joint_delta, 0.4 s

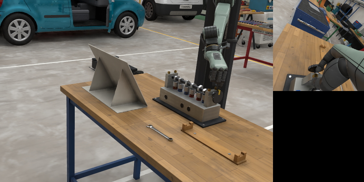R joints 6 37 87 17 -91 -24, 763 5 1049, 0 -1 -100, 92 39 -1, 8, tips 19 36 148, 21 76 150, 8 52 89, -14 48 79. Torso joints 703. Base. Camera 2314 -58 1549, -92 -20 -35, -23 97 7

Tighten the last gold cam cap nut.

R534564371648449238500t501500500i500500500m500500500r500500499 B500500500
